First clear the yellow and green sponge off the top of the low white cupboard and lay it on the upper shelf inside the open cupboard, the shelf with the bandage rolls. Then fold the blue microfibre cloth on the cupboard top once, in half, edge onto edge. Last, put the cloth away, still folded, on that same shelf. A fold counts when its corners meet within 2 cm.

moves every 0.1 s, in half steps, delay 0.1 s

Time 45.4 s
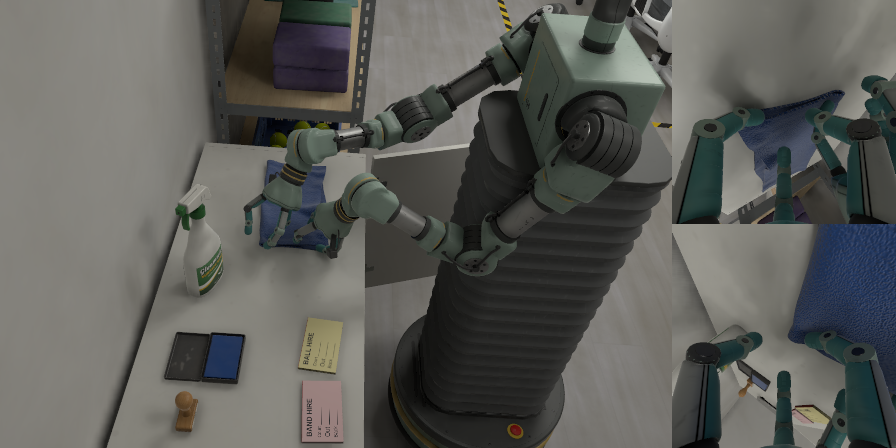C544 R475757505460581457591530471056t500464646i531518646m468518646e563708561 L503759508452583529420473447055t500536646i529483646m469482646e595739482

R494498502 Li505497502
R490498500 Li506497502
R488498500
R486498500 Li507496502
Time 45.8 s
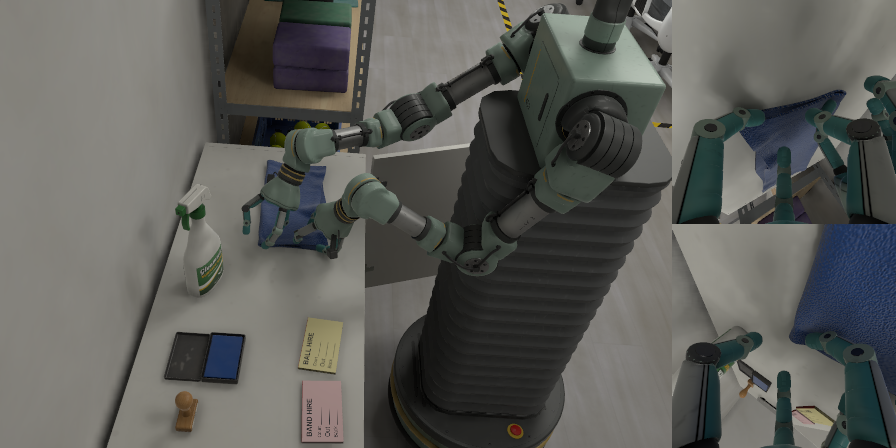C544 R474758505460581457591529471056t500464646i530519647m468518646e562706560 L503759508452583529420473447054t500536646i529483645m469482646e595739482

R488498502 Li508496503
Ri502499500 Li508495503
R498498502
Ri503498500 Li509495502
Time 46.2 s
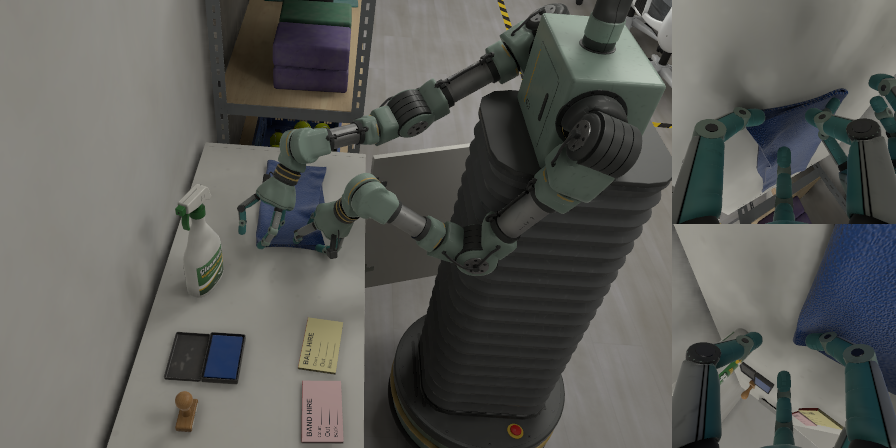C544 R472758505460581457591529471056t500464646i530519647m468518646e560702558 L503759508452583529420473447054t500536646i529483646m469482646e595739482

Li509494502
Li510494502
R504494502 L502500500
R504478506500500502500i503497500 L502480502i511494502
R504462516504500504500 L498458502498500502500
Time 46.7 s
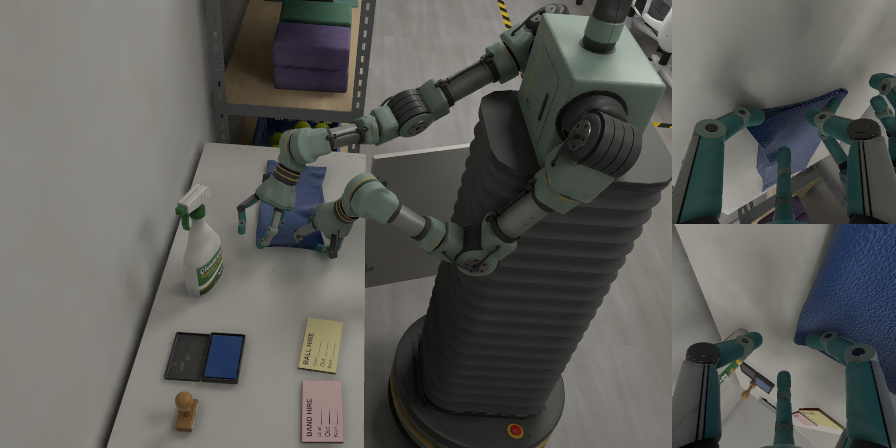C544 R471757505460581457591529471057t500464646i531519646m468518646e560702558 L503759508452583529420473447055t500536646i530483646m469482646e595739482

R505456548510500508500i502498500 L492450504494504504500i510494502
R507462582518498511500i499501500 L484458504490506506500i501499500
R509474612524498513500 L478472505486508506500i494503499
R508482620528498511500 L474482507486508506500i492504498
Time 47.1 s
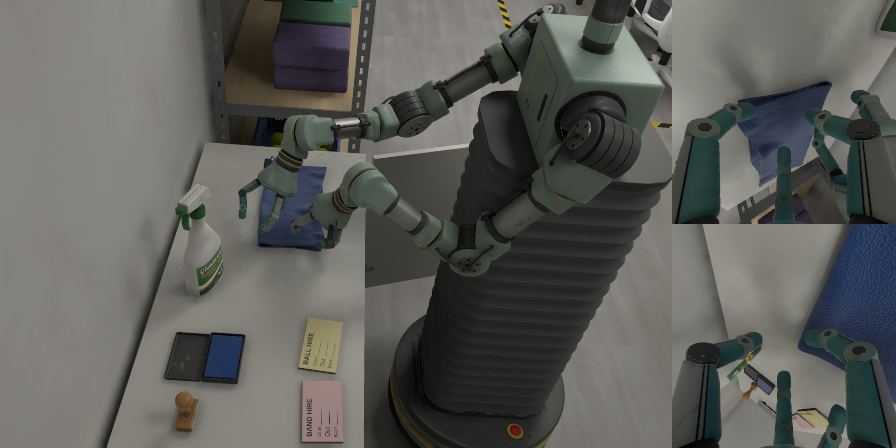C544 R471751514456582462590536473057t500464646i533517646m468518646e561707564 L500752508451583527419469450062t500536646i539478648m469482646e591737480

R506488622528498509500i499501500 L472488509484510508500
R504490620528498509500 L470490509484512508500
R506492620528496507500 L464492509480514507500
R506496618528496505500e508504558 L456492511476516507500i499501500
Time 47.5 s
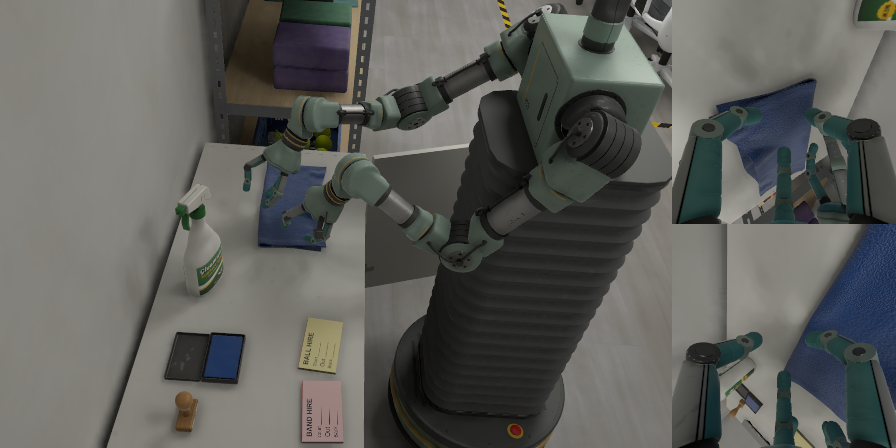C544 R472749536451584476587545481057t500464646i532518646m468518646e564711578 L495751509450584522418461458057t500536646i532481646m469482646e586734481

R506498618528496501500e506500554 L446496512470518509500
R504502618528496501500e504496552 L437496516464520509500
R504504618526496499500 L429498518460524507500
R504506616526496497500 L427498518460524505500
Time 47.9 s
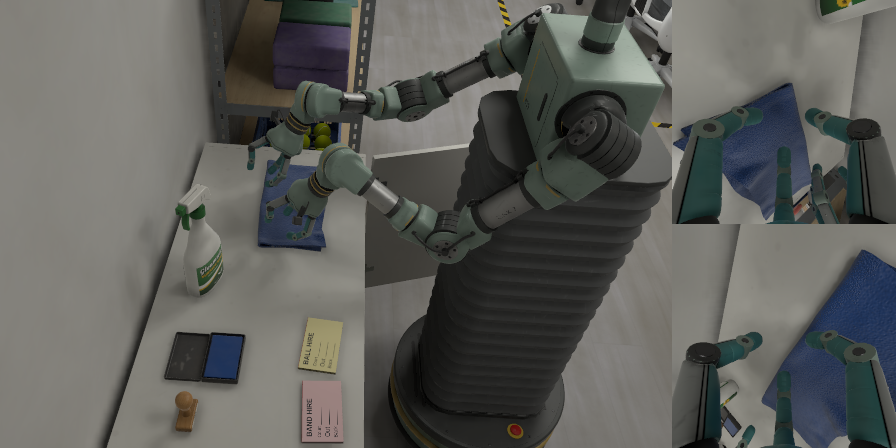C544 R472750557451586489587549491057t500464646i532518646m468518646e566713589 L485751511448585511416451476056t500536646i531482646m469482646e578729482

R505504600522496497500 L436498514464522503500
R506504578518498497500 L452498511472518501500
R505500546 L472496505
hold
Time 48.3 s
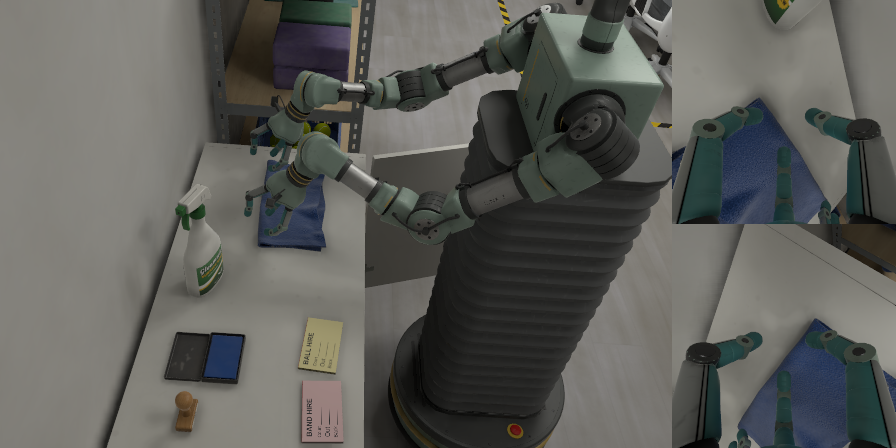C544 R473752575453588499588547499057t500464646i532518646m468518646e567711598 L473751514448585500415448498056t500536646i531482646m469482646e568720486

hold
L504498496500500500500
hold
hold
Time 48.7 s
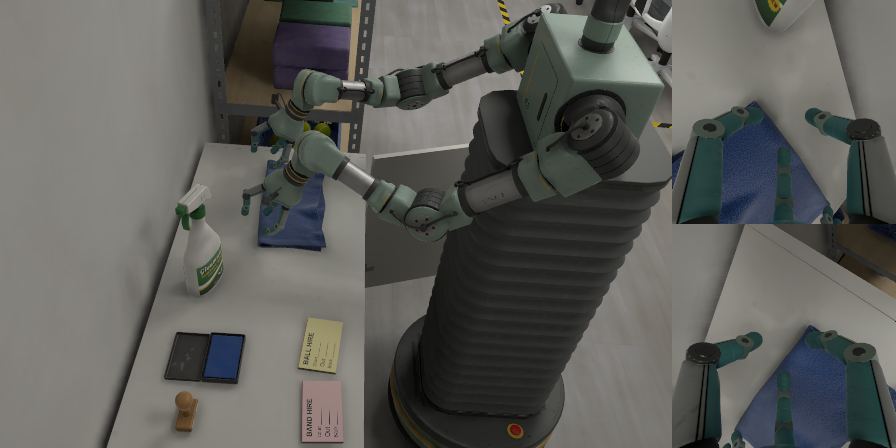C544 R473751576453588500588547500057t500464646i532518646m468518646e567711599 L473751514448585500415448499056t500536646i531482646m469482646e566718486

hold
R502498496
L502496496
hold
R502496496
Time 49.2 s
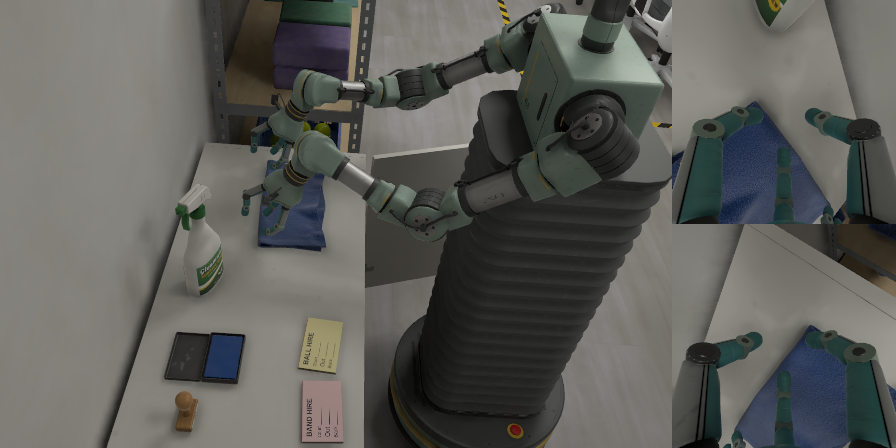C544 R473752576453588500588547499057t500464646i532518646m468518646e567711599 L472751514448585500415448499056t500536646i531482646m469482646e566718486

hold
hold
hold
R504510498500496500500 L504512500500498502500e498498500
R504524498500494500500 L504528502500496502500
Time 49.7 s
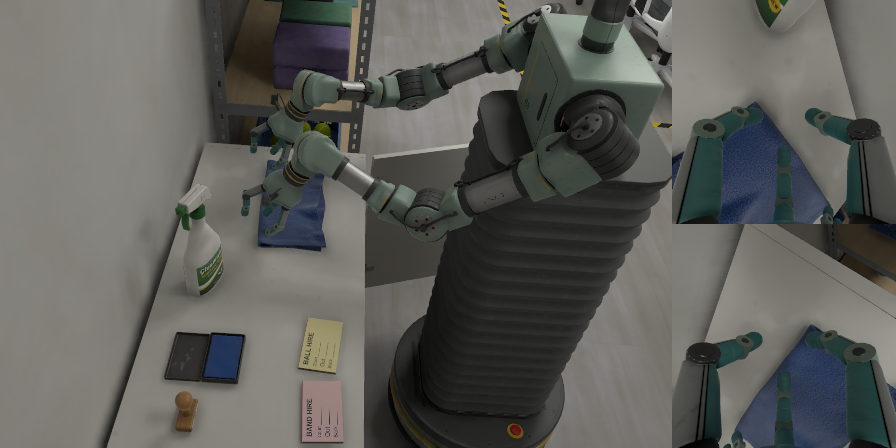C544 R472752576453588500588547500057t500464646i532518646m468518646e567711599 L472751514448585500415448499056t500536646i531482646m469482646e566718486

R506536498502492498500 L504540504500494502500
R504536498500492500500 L504540504500494502500
R504532498 L504534502
R504526500 L504526500500498500500
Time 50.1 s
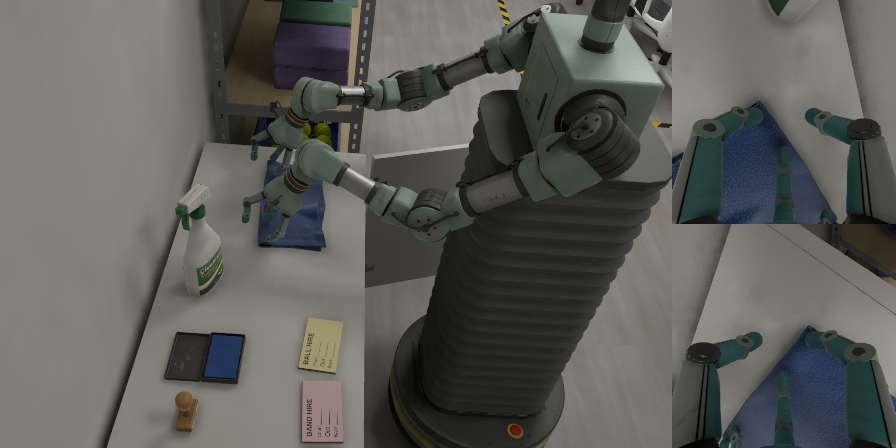C544 R473758576453588498588547504057t500464646i532518646m468518646e567711599 L472758514447585498415447497056t500536646i531482646m469482646e568719487

L502514500
R504504498
hold
L502500498i500498500
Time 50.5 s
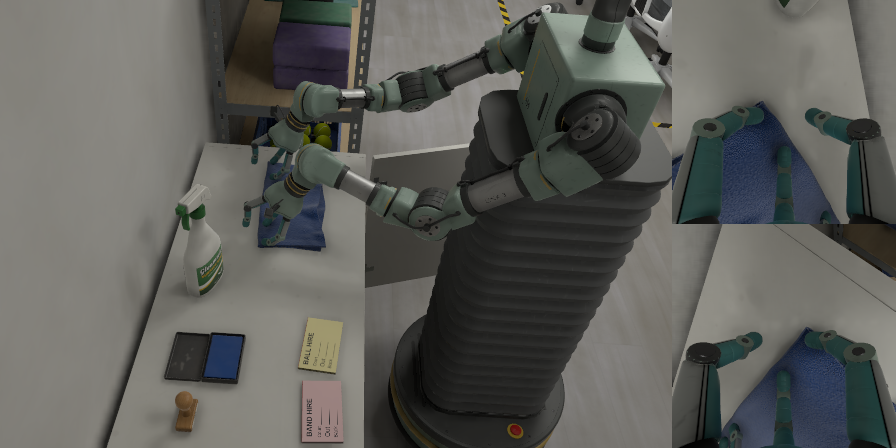C544 R473760576453588497588547504056t500464646i531517646m468517646e568712599 L473761515447585497415447496055t500536646i531483646m469483646e568719488

R502500498m501501501 Li500498501m500499501
Rt500503501i497499501m503499501 Lt500496500i497500501m503501501
R502502496t500504500i496499500m504499500 L502504500t500495500i496501500m504502500
R502506494t500505500i496499500m505498500 L502506504i495501500m505502500
R502506492t500505500i495498500m505498500 L502506506t500495500i495501500m505502500
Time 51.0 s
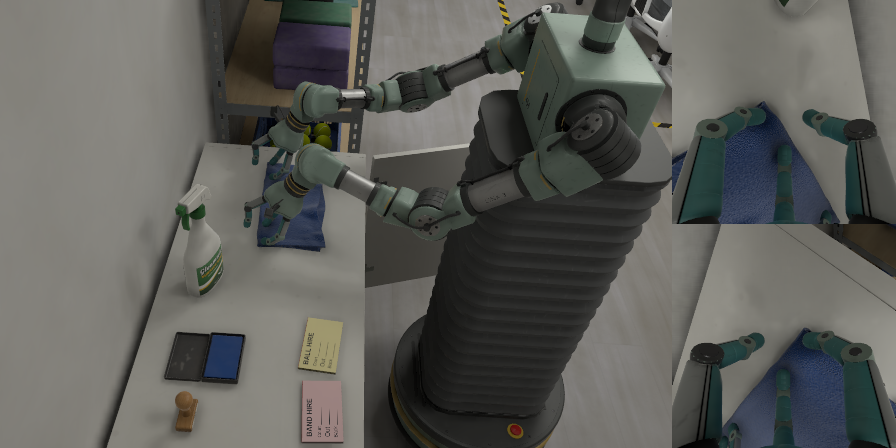C544 R473761575453588497588547504051t500467647i529516646m470516647e568712598 L473761515447585498415447496049t500532646i529485646m471484647e568719489

R504506490t500505500m505498500 L504504504t500496500i496501500m504501500
R504504490t500505500i496499501m505499500 L504504504t500496500i496501500m504501500
R502504490t500505500i496499501m505499500 L502504504t500496500i496501500m504501500
R502504492t500505500i496499500m504499500 L502504506t500496500m504501500
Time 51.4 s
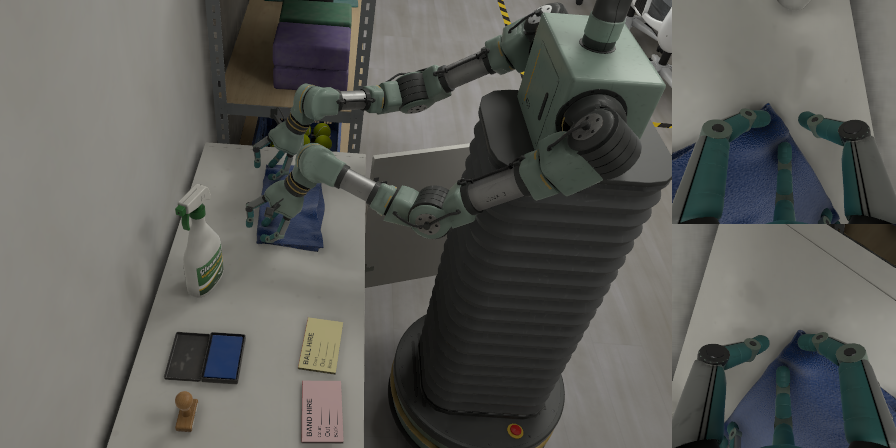C544 R473761574453588497588547504039t500473647i524512646m476513646e568713598 L473761516447585498415447496038t500527646i524488646m476487646e568719490

R502504492t500505500i495499500m504499500 L502504504t500496500i497500501m504501500
R502504492t500505500i495499500m504499500 L502504504t500496500i497500501m504501501
R502504492t500505500 L502504506t500496500i497500501
R502504492t500505500i496500501m503499501 L502504506t500496501i496500501m504501501
